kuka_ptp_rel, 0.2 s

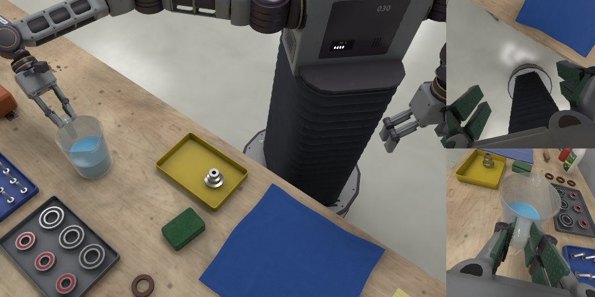R joints 87 115 -90 57 143 -94 -95, 251 -835 130, 60 48 -63, 62 -78 0, 25. L joints 101 18 -75 90 -79 108 -105, 507 -26 256, 0 0 -100, 0 -100 0, 112. Torso joints 310. Camera 931 -480 879, -58 6 -81, 10 99 0

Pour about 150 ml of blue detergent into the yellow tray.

R: PTP_REL {A1 0.23, A2 -0.35, A3 -0.83, A4 -0.80, A5 0.22, A6 0.00, A7 -0.73}
R: GRIP(37.9)
